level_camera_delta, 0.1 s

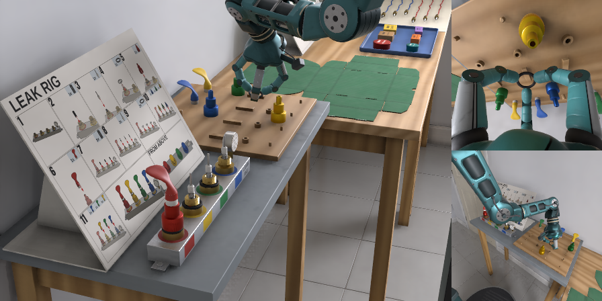R 66 559 1470, -16 98 14, -92 -9 -39, 28, tips 0 -23 136, 19 11 136, -19 11 137. Base. Camera 605, 0 43 90, 100 0 0

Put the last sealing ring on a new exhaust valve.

R503481494497494495485t500502499i498499499m504497498 B500500500
